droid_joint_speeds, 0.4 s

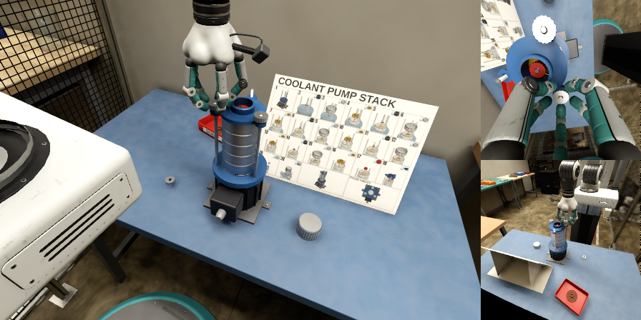R joints 7 7 134 0 39 -128, 425 -41 313, 0 0 -100, -52 86 0, 32, tips 0 -25 147, 23 -8 146, 14 19 146, -14 19 147, -23 -7 147. Torso joints 804. Base. Camera 34 -304 584, 66 33 -68, 48 -88 3

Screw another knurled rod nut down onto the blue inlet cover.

[0.01, 0.02, 0.00, 0.02, -0.02, -1.46, 0.79, 0.000, 0.000, 0.000, 0.000, 0.000, 0.000, 0.000, 0.000, 0.000, 0.000, 0.000, 0.000, 0.000, 0.000, 0.000, 0.000, 0.000, 0.000, 0.000]
